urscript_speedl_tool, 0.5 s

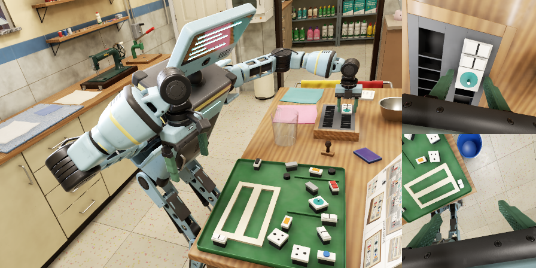R -95 420 625, 0 100 0, -59 0 -80, 110. L 597 698 1316, 0 100 1, 91 0 -41, 58. Base. Camera 757, -8 48 88, 99 16 0

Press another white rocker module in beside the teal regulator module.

speedl(in_tool([0.000, 0.000, 0.000, 0.00, 0.00, 0.00]), a=5) # right
rq_move(0) # right
speedl(in_tool([-0.045, -0.019, -0.077, 0.00, 0.00, -0.02]), a=5) # left
rq_move(121) # left
set_base([0.000, 0.000, 0.000])
